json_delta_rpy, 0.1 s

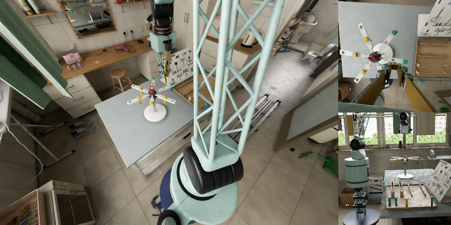R 583 -238 1202, -1 -2 -100, -10 -100 2, 21. Base. Camera 38 164 1643, 48 -38 -79, -62 -78 0

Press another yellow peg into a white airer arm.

{"arm": {"position": {"x": 0.6, "y": 1.6, "z": -8.0}, "rotation": {"roll": 0.0, "pitch": 0.2, "yaw": -0.5}, "grip": 0.00}}
